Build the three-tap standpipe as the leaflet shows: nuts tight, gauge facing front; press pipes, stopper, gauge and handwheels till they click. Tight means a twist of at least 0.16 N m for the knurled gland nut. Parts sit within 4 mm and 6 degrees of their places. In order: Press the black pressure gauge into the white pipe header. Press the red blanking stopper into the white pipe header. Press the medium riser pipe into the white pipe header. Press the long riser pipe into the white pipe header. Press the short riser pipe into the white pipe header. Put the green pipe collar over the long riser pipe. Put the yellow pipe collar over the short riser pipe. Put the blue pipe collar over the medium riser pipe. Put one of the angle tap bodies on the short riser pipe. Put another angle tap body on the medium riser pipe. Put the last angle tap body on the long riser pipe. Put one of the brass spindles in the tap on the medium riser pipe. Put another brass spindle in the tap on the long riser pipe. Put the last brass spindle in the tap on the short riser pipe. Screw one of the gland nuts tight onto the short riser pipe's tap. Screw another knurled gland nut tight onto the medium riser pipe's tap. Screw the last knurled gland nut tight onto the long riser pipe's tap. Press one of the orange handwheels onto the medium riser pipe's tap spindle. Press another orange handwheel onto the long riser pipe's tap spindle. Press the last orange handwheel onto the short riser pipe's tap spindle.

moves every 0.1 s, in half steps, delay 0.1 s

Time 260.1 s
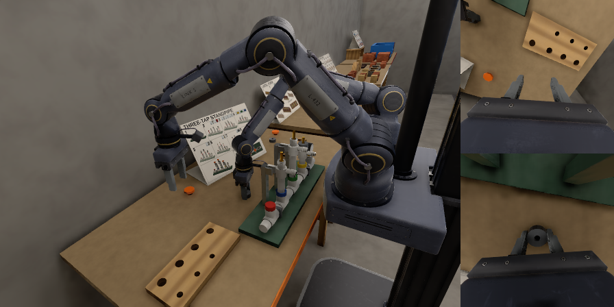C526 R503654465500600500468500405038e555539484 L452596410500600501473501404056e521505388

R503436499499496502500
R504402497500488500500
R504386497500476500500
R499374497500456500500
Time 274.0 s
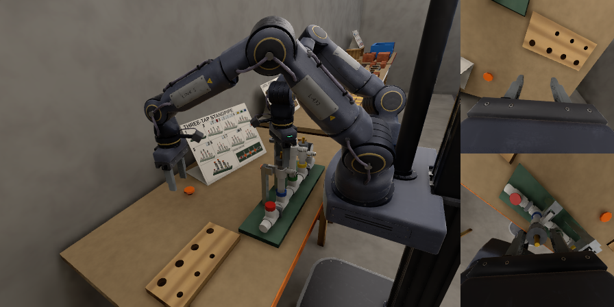C526 R535600436500600500471500596051e573513498 L452596410500600501473501404056e521505388

hold
R503500499499500502477
hold
R504498502500502500500
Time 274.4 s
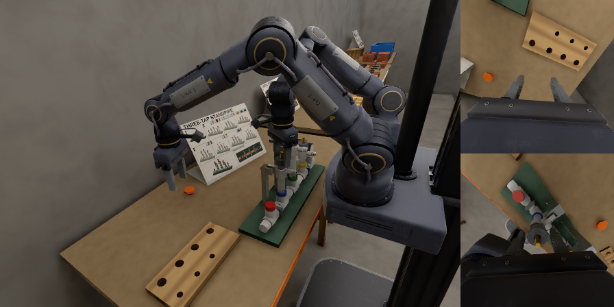C526 R535600435500600500466500594051e573514498 L452596410500600501473501404056e521505388

hold
hold
hold
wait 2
R502500501500544500500
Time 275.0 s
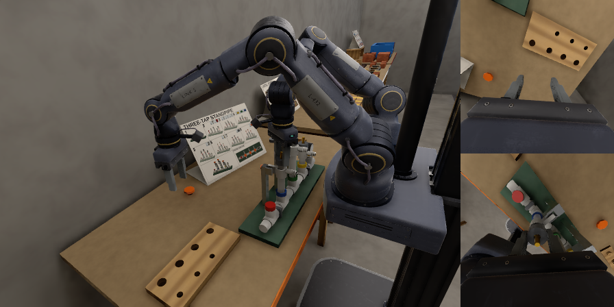C526 R535600436500600500467500594038e573514498 L452596410500600501473501404056e521505388

R503500499500588500500
R503500499500612500500
R502500501500612500500
R502500501500614500500
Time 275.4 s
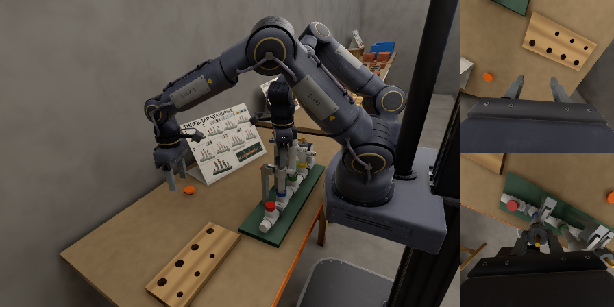C526 R535600435500600500515500599038e575510495 L452596410500600501473501404056e521505388

R502500501500612500500
R501500503500612500500
R503500504500612500500
R503500504502614501500
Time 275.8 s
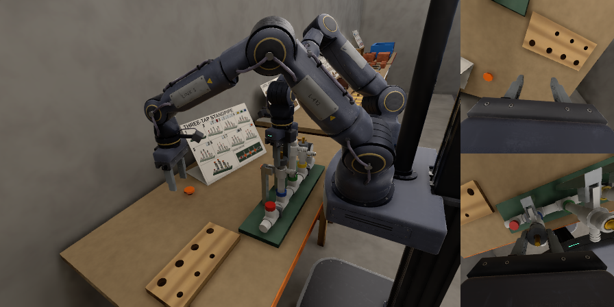C526 R535600435500600499581500559038e579505490 L452596410500600501473501404056e521505388

R503500504502612501500
R503498504500614500500
R503498504500614500500
R504498502501614498500
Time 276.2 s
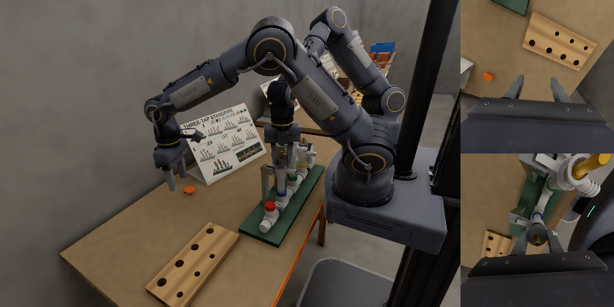C526 R535600435499600499598500482038e583501483 L452596410500600501473501404056e521505388

R505498503501612498500
R505500503501610498500
R505500503501612498500
R506500501501612498500
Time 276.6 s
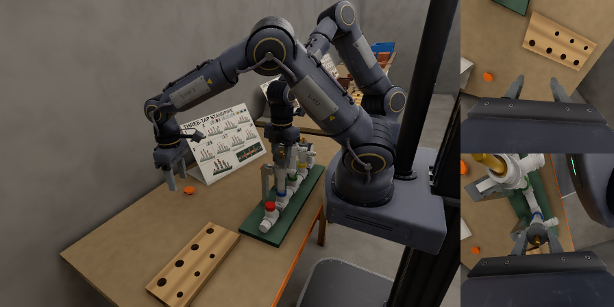C526 R534600435499600499556500417038e586497476 L452596410500600501473501404056e521505388

R506500501501612498500
R506498501501610498500
R506498501501612498500
R506498501501610498500
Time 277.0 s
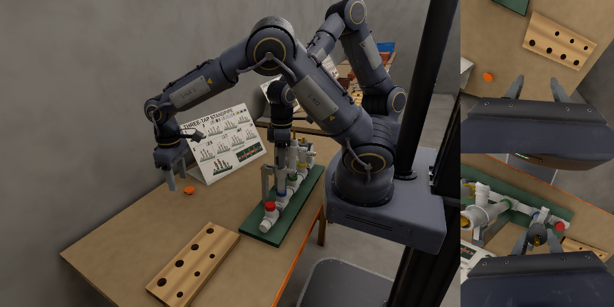C526 R534600435499600499479499402038e590495468 L452596410500600501473501404056e521505388

R506498501500612500500
R506498501500614500500
R504498500501614498500
R504498500499614497500
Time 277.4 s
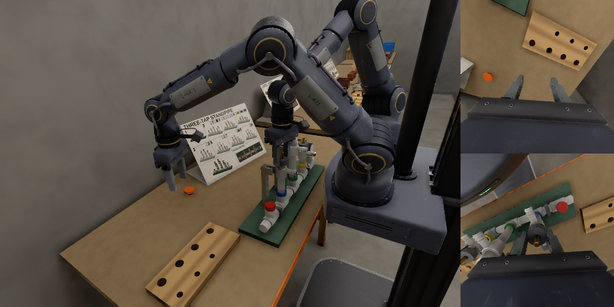C526 R534600436499600500416499446038e594494460 L452596410500600501473501404056e521505388

R504498500500612500500
R505500498500612500500
R505500498500612500500
R503498499500612500500
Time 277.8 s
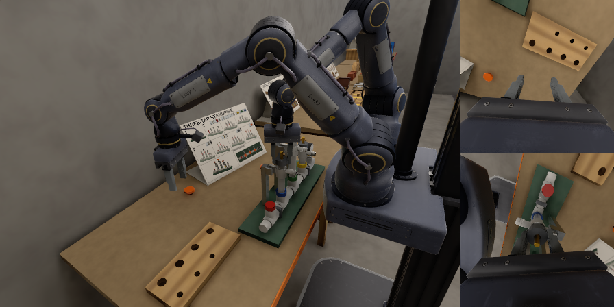C526 R535600436500600500403500524038e597495451 L452596410500600501473501404056e521505388

R503498499500610500500
R502498501500610500500
R502498501500604500514e519526434
R502498501499566502513
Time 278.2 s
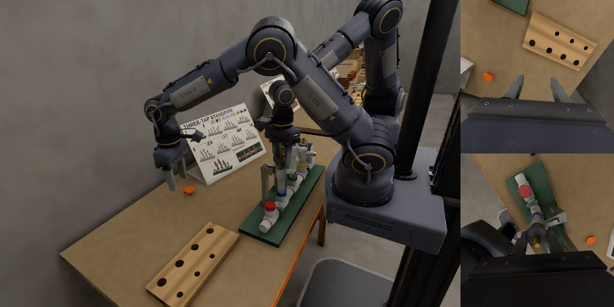C526 R535600436500600500449500586038e600498442 L452596410500600501473501404056e521505388

Re509514469
R504498502500504500500
hold
hold
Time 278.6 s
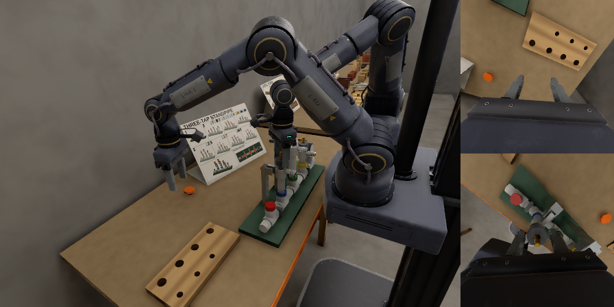C526 R535600435500600500477500597052e602500434 L452596410500600501473501404056e521505388

R502498501500492500500
R502498501500454500500
R502500501500412500500
R503500499499390502500
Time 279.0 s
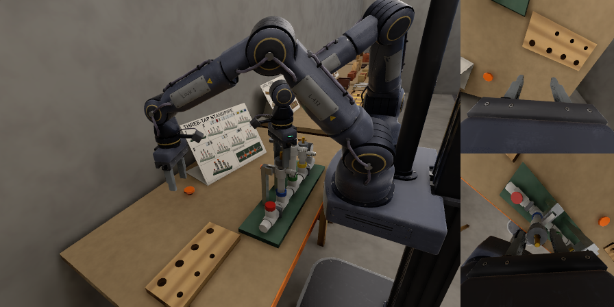C526 R535600435500600500465500594051e602500436 L452596410500600501473501404056e521505388

R504498500499388502500
R504498500500386500500
R504498502500384500500
R502498501500386500500
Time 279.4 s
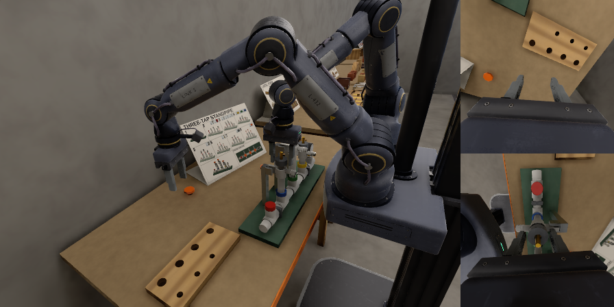C526 R535600435500600500408500540051e599496445 L452596410500600501473501404056e521505388

R502498501500384500500
R504500502500386500500
R504498502500386500500
R504498502500386500500
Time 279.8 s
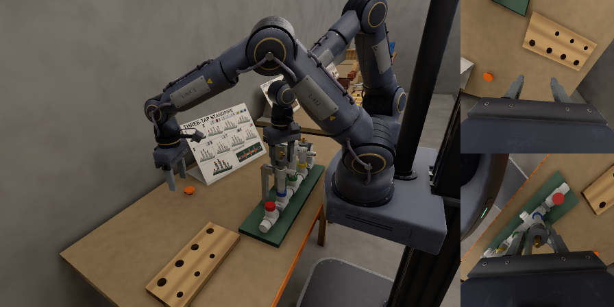C526 R534600435500600500408500460051e595495455 L452596410500600501473501404056e521505388

R502498501500388500500
R502500501500386500500
R502500501500386500500
R504500500500386500500
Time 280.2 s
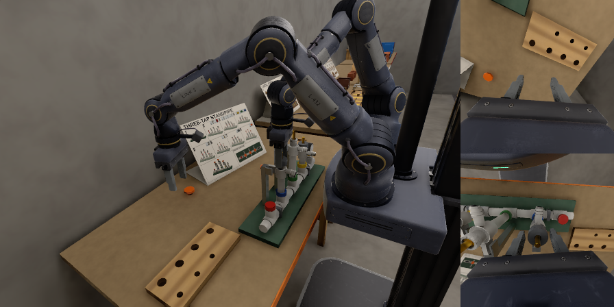C526 R534600435500600500467500406051e592495464 L452596410500600501473501404056e521505388

R504498500500386500500
R504498500500386500500
R502498501500386500500
R502500501500388500500
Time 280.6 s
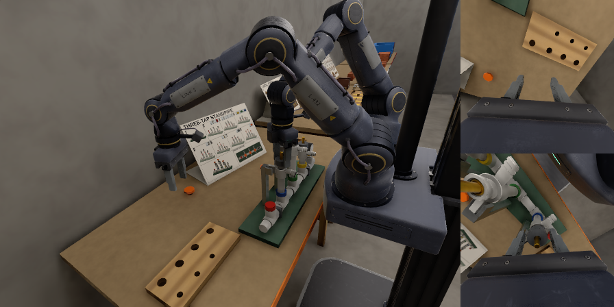C526 R535600435500600500546500411051e588496472 L452596410500600501473501404056e521505388

R504500502500384500500
R504498502500384500500
R502498501500384500500
R503498499500384500500
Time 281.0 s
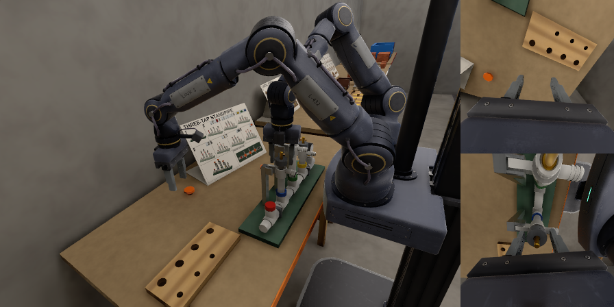C526 R535600435500600500596500472051e584499480 L452596410500600501473501404056e521505388

R503500499499386502500
R504498500499384502500
R504498502500384500500
R504500502500384500500
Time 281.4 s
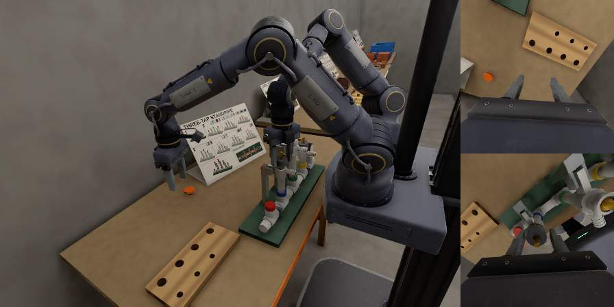C526 R535600435499600500586501551051e581503487 L452596410500600501473501404056e521505388

R503500499500386500500
R503500499500384500500
R503500499500392500500
R502500501499430502500
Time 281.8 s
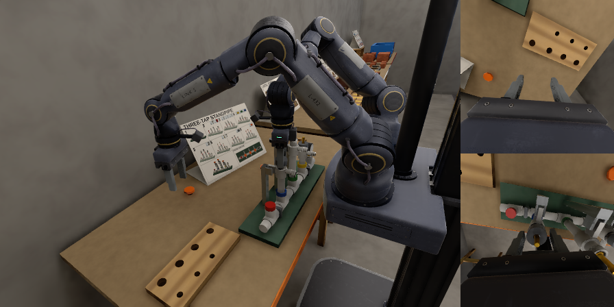C526 R535600435500600500521500598051e576508493 L452596410500600501473501404056e521505388

R504498502499472502500
hold
R504498502500500500477
hold
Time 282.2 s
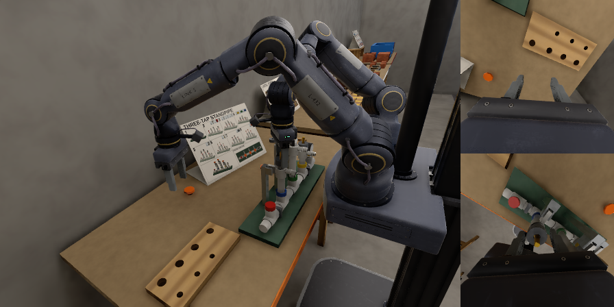C526 R535600436500600499490501599051e575510496 L452596410500600501473501404056e521505388

R502500501
hold
hold
hold
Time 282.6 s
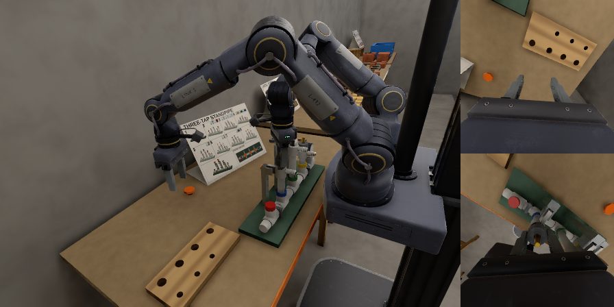C526 R535600436500600499490501599039e575510496 L452596410500600501473501404056e521505388

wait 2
R503500499500546500500
R503498499500590500500
R504498500500610500500
R504500502500612500500
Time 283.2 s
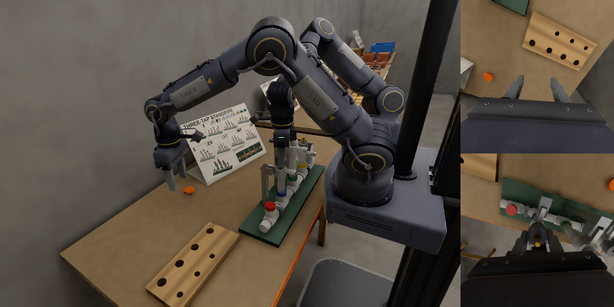C526 R535600435500600499529501596039e576508493 L452596410500600501473501404056e521505388

R504500502500614500500
R504498502500612500500
R504500502500614500500
R504500502501610498500
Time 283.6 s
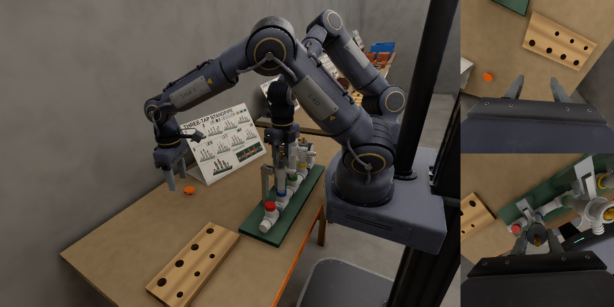C526 R535600435499600499589501545039e580503487 L452596410500600501473501404056e521505388

R504498502501612498500
R504498502501612498500
R504498502502612501500
R504498502502612501500
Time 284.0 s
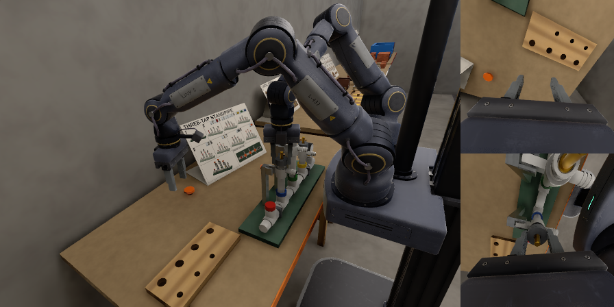C526 R535600435500600499595500468039e584499481 L452596410500600501473501404056e521505388

R504498502501612498500
R505498503499612497500
R506498501500612500500
R506498501500612500500
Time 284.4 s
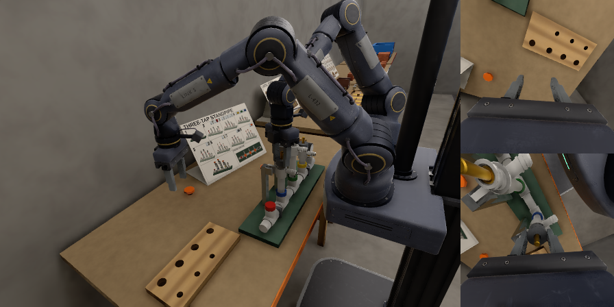C526 R534600435500600499543500410039e587497473 L452596410500600501473501404056e521505388

R504498500501614498500
R504498502501612498500
R504498500501614498500e517496451
R506498501500612500500
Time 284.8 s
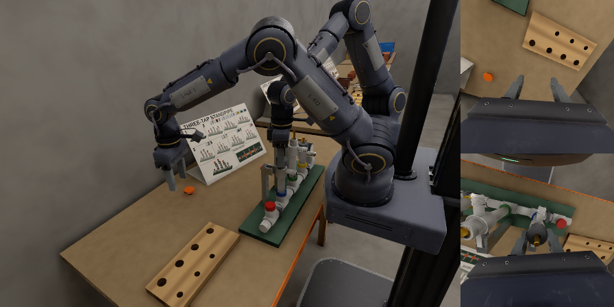C526 R534600435500600500465500406039e591495465 L452596410500600501473501404056e521505388

R504500500500612500500
R504500502500612500500
R504500502498614499500
R504498502500612500500
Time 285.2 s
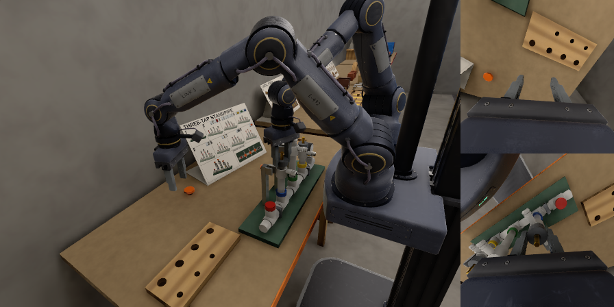C526 R534600435499600500408499461039e595495456 L452596410500600501473501404056e521505388

R504498502500610500500
R504498500500606500500
R504500502500584500500
R504498502500558500500
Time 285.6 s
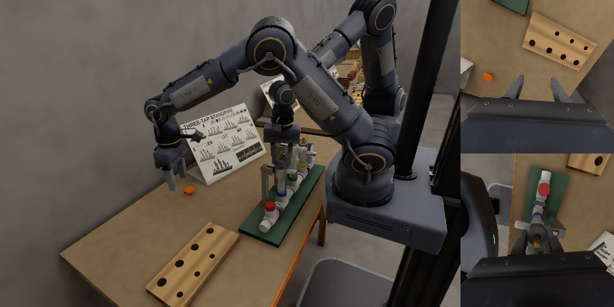C526 R534600436499600500406500535039e598496447 L452596410500600501473501404056e521505388

R504498502500544500500
R504498502501542498500
R504498502501540498500
R504498502500538500500
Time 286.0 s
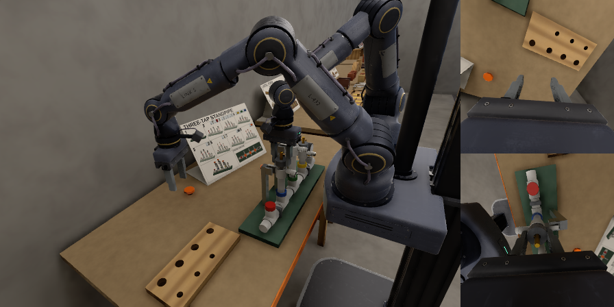C526 R534600436500600500422500563039e599497443 L452596410500600501473501404056e521505388

R504498502500532500500
R504498502500500500500
hold
hold
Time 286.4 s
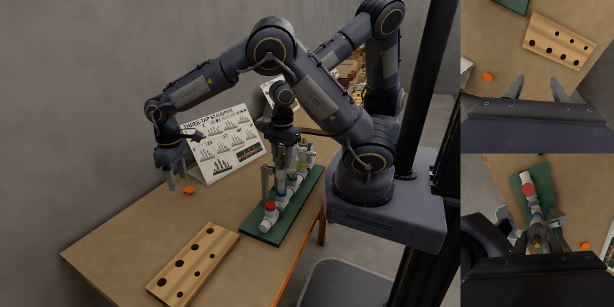C526 R535600436500600500429500571039e600498441 L452596410500600501473501404056e521505388

R501498498
hold
R503498499499500502517
hold
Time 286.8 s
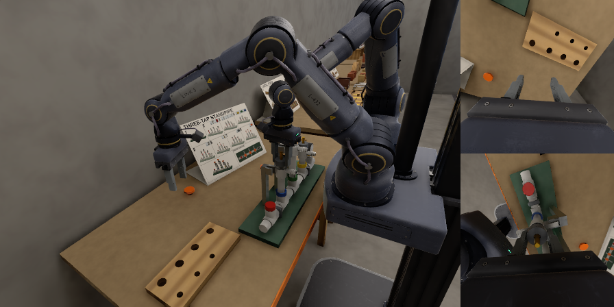C526 R535600436500600500429500571039e600498441 L452596410500600501473501404056e521505388

hold
hold
R503498499500498500500
hold
